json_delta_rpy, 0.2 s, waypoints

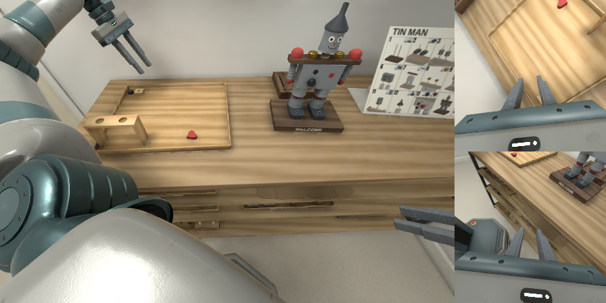R 455 -191 865, 13 70 -70, 98 -18 0, 33. L 485 726 927, 24 -31 -92, -96 -18 -19, 37. Base. Head 36 51. Camera 115 46 1264, 51 37 -78, 59 -81 0

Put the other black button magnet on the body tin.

{"right": {"position": {"x": -0.1, "y": -0.5, "z": -0.2}, "rotation": {"roll": 0.4, "pitch": -0.2, "yaw": 0.2}}, "left": {"position": {"x": -51.2, "y": 86.5, "z": -60.0}, "rotation": {"roll": -10.0, "pitch": 7.5, "yaw": 23.4}}, "base": {"forward": 0.0, "left": 0.4, "turn_left": 0.0}, "head": {"pan": -0.6, "tilt": -0.1}}
